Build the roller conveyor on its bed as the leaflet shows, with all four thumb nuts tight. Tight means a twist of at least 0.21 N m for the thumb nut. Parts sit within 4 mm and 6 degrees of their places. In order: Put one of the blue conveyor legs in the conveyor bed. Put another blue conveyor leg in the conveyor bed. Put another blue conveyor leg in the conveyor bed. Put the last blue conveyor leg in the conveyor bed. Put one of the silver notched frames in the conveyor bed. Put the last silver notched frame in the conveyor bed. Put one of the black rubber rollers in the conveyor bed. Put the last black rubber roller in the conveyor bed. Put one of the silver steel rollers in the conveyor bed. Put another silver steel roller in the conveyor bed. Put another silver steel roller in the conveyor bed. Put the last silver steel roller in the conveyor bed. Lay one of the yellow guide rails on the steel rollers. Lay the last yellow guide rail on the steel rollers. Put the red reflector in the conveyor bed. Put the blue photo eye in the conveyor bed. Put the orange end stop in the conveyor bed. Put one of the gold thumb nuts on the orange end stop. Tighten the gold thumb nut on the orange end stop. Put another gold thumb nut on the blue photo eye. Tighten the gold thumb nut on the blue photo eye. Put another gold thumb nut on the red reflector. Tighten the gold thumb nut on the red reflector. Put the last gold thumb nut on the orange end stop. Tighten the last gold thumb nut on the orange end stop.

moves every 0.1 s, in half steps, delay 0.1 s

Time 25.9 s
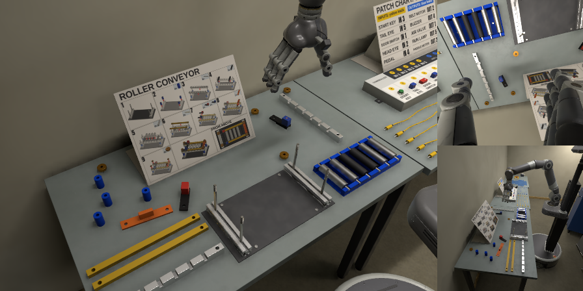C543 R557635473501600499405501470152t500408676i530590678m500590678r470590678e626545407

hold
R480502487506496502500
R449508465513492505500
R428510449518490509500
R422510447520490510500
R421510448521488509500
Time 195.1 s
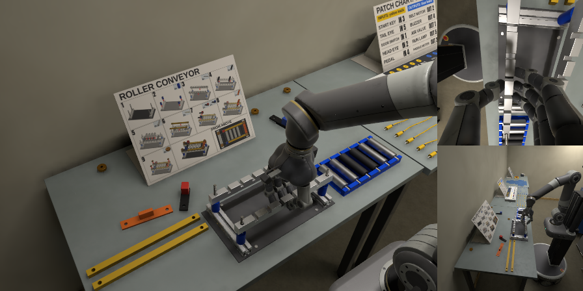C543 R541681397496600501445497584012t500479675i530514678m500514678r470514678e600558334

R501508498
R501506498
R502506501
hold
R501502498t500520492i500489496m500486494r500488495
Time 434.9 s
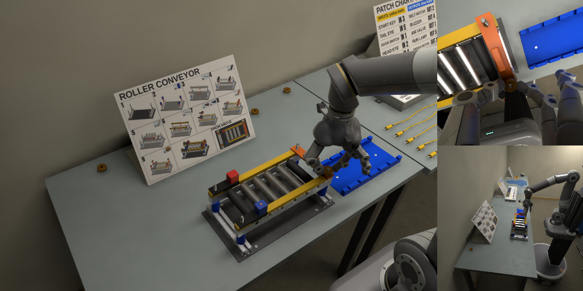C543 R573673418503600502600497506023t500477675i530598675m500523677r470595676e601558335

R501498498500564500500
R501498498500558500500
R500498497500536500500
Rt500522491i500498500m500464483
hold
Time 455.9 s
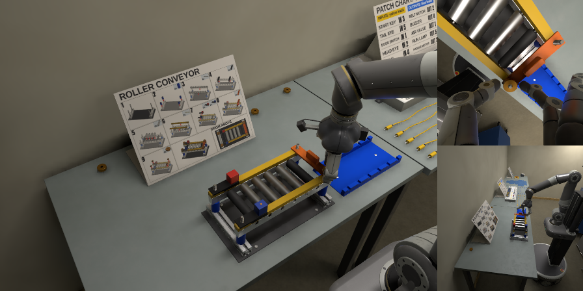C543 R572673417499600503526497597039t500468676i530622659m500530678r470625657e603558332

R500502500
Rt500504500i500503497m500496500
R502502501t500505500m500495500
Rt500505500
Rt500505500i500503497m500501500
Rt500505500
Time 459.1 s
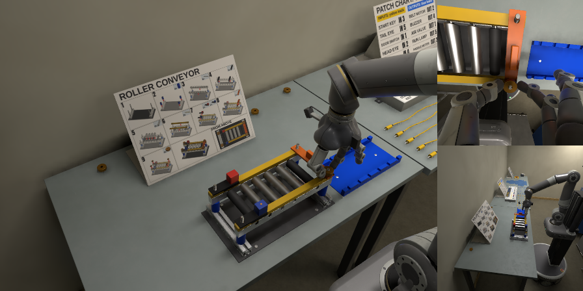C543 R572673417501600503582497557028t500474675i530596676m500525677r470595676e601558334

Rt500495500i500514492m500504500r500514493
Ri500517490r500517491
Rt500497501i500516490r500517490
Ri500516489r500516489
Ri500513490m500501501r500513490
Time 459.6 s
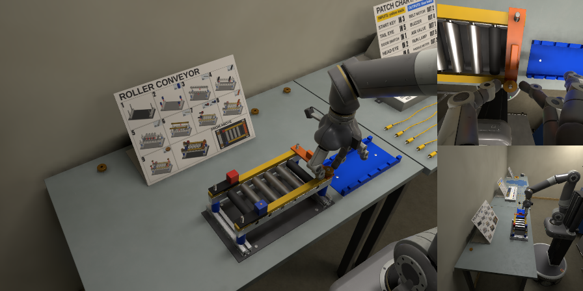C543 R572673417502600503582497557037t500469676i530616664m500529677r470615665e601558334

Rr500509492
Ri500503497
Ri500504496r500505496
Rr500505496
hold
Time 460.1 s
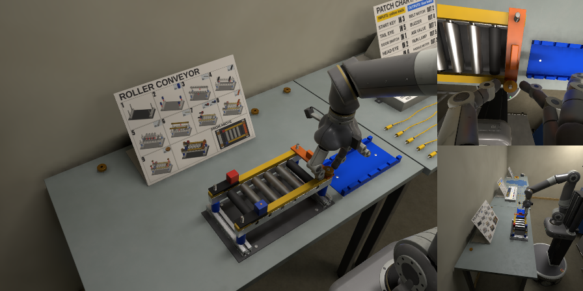C543 R572673417502600503582497557038t500468676i530621660m500530678r470622660e601558334

Ri500503497r500503497
R500502500t500504500m500495500
Rt500512500m500487500
Rt500512500i500504496m500487500
Rt500512500m500492500
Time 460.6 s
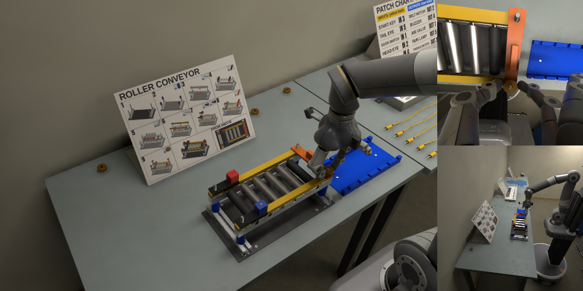C543 R572674417502600503582497557025t500475677i530620661m500523680r470624657e601558334

Rt500509496i500503497m500483493r500497503
Rt500519490i500499500m500466482r500493506
R502502501500502500500t500527485i500496503m500454473r500493506
R500500500500510500500i500495504m500456475r500492506
R498498499500518500500t500530486i500496503m500455475r500492506
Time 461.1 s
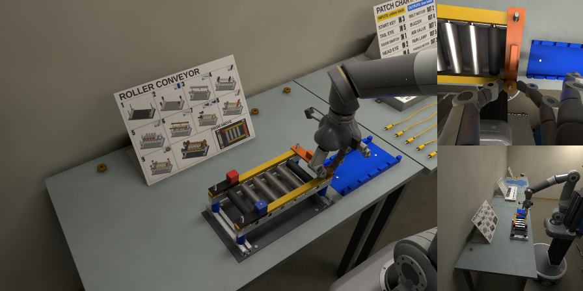C543 R572674418502600503584497554022t500476675i530612667m500521678r470617663e601558335

R500498500500522500500i500497502r500492506
R500498500500524500500r500492505
R500498500500526500500i500499500r500492505
R500498500500524500500i500501499r500492505
R500498500500516500500r500492504
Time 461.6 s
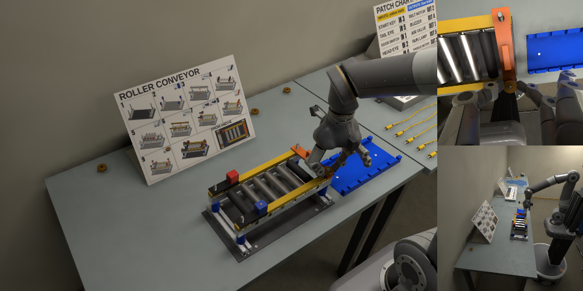C543 R572674418502600502594497535022t500476675i530604673m500522678r470605672e601558335

hold
hold
Ri500504497r500495502
R501500496500502500500
R501498496500514500500
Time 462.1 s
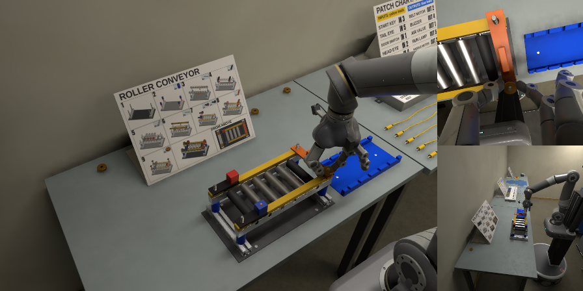C543 R572674418502600503595497532021t500477675i530602674m500521678r470596676e601558335

R502498494500526500500
R502498494497530500500
R501498493497532500500
R501498493500534500500
R502498491500532500500
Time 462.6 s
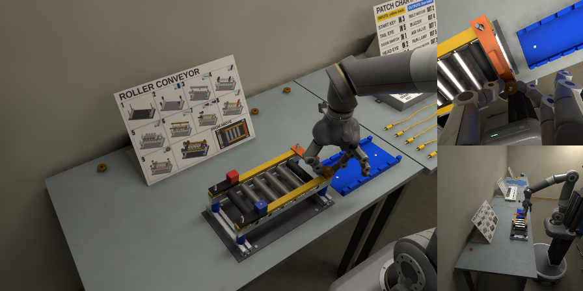C543 R573674419503600502600497505021t500478675i530602674m500521678r470595676e600558336

R499498492497532500500
R499498492497534500500
R501498493500534500500
R501498496500534500500m500454474
R501498496500536500500t500528488
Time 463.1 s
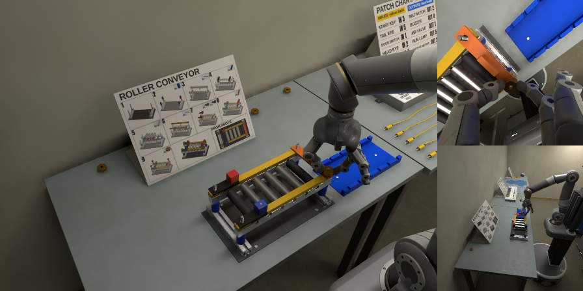C543 R573673417503600500597498476022t500477675i530601674m500522679r470595676e600558336

R502500501501534498500t500529487
R502500504501520498500
hold
R505502504
R502502504
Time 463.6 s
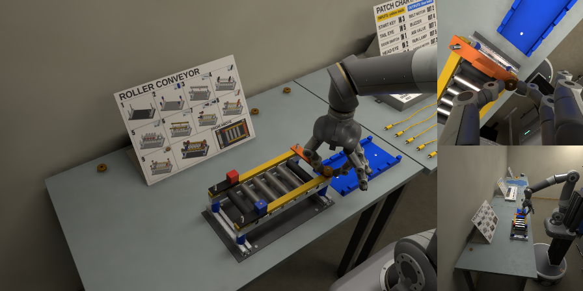C543 R573673417503600501592497462022t500477675i530601674m500522679r470595676e600558336

hold
Rt500520492i500505497m500466484
R503502502498502499500t500506498i500502499m500489497
Rt500499500i500501500m500501500
Rt500498500i500499500m500502500
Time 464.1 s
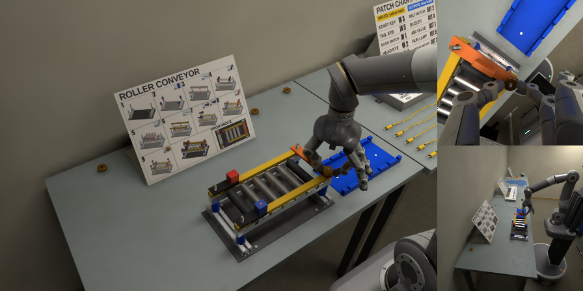C543 R573673417503600500592497461025t500476675i530603674m500524679r470595676e600558336

Rt500497500m500503500
Rt500496500i500500501m500504499r500502499
Rt500492500i500511493m500506499r500515492
Rt500492501i500517488m500504499r500517491
Ri500515489r500516490
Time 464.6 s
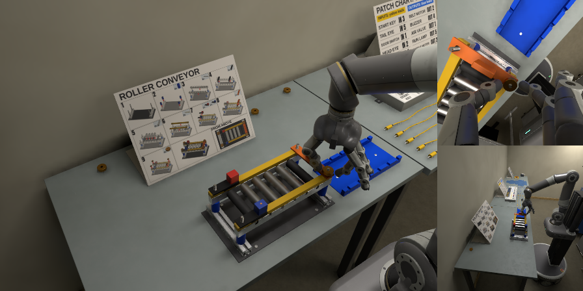C543 R573673417503600500592497461038t500469675i530607671m500530678r470607670e600558336

Rt500497501r500515489
R499502502500492500500t500500501i500512490r500513490
R499498502500460500500t500501500i500512490
R498498499500430500500t500502500m500499500r500505496
R498500499500418500500i500507493
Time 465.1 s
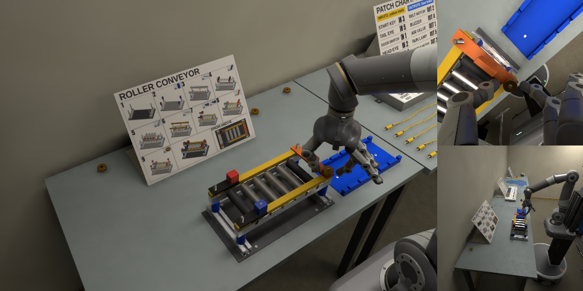C543 R573673417503600501599497489040t500467676i530620661m500530678r470624658e600558336

R498500499500416500500i500505496
R500500500500416500500i500505496
R501500498500416500500
R501498498499416502500i500501499
R500498500499416502500
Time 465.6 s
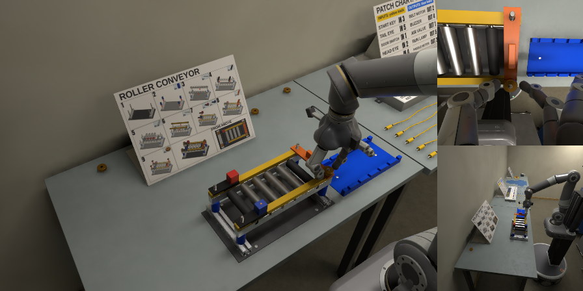C543 R572673417501600503576497565038t500468676i530624658m500529678r470625657e602558334

R500500500500418500500
R498500499500418500500
R498498499500416500500
R500498500500424500500
R500500500500456500500
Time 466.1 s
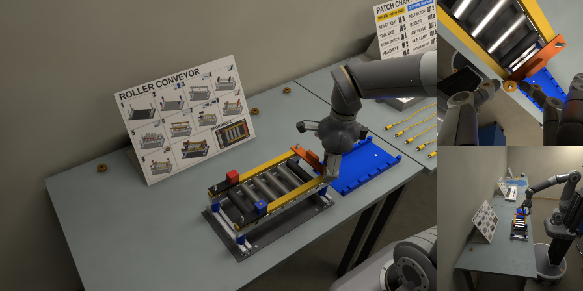C543 R571673417499600503507497600038t500468676i530623658m500529678r470625657e603558332

hold
R500500500
hold
hold
R501478498t500498500m500502500
R503454500
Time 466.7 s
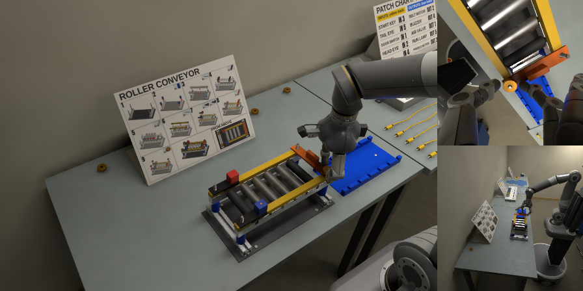C543 R571672416499600503502497600038t500468676i530623658m500529678r470625657e604558331

R501446498
R498454509500502500500
R492478542499510502500
R486504576499520502500
R484514594500524503500
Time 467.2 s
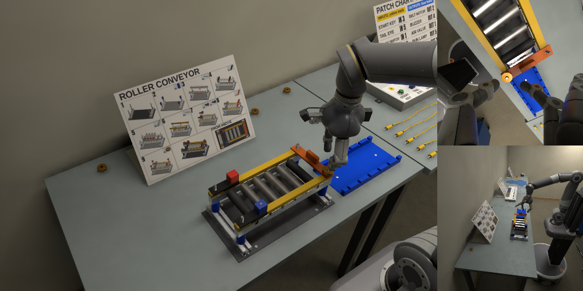C543 R571662422498600503507497600042t500466676i530623658m500531678r470625657e602558336

R484512594500524503500
R486510593503524502500
R484512594503524502500
R486512593503524502500
R487514594503524502500
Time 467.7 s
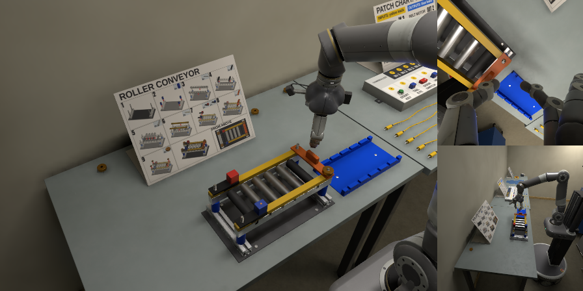C543 R566665449497600503530498595042t500466676i530623658m500531678r470625657e593561360

R487512594503524502500
R486510593503524502500
R486510593505522504500
R486510593505524504500
R486510593503524502500
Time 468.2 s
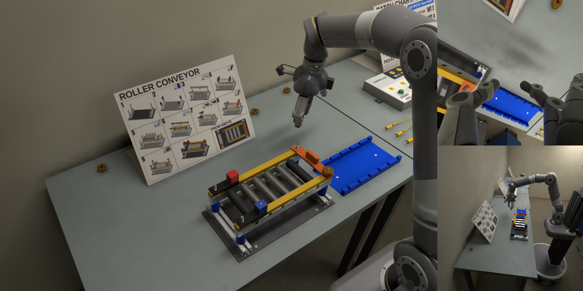C543 R562669475496600505551498586042t500466676i530623658m500531678r470625657e585571381

R484510592503522502500
R475520580505520504500e486548563
R467530565505516504500
R460532560505514504500
R456532559506514502500
